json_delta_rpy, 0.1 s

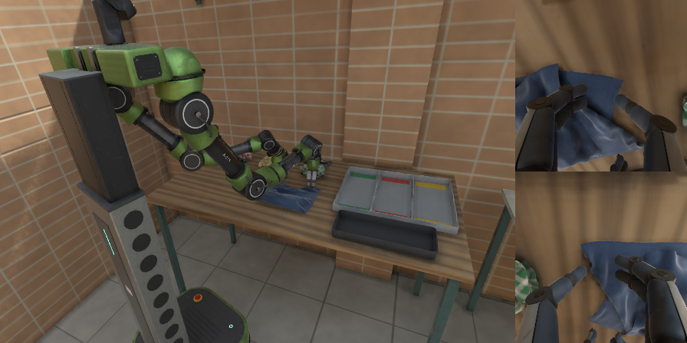R 670 -277 43, -2 -1 -100, -93 -36 2, 39, tips 0 -29 145, 12 27 147, -12 27 146. L 617 -120 45, -2 -1 -100, 98 -21 -1, 39, tips 0 29 145, 12 -28 147, -12 -28 147. Base. Camera -375 -928 771, 63 62 -47, 66 -74 -8

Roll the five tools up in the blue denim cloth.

{"right": {"position": {"x": -1.6, "y": -0.4, "z": -2.6}, "grip": 0.32}, "left": {"position": {"x": -0.9, "y": 0.3, "z": -3.5}}}
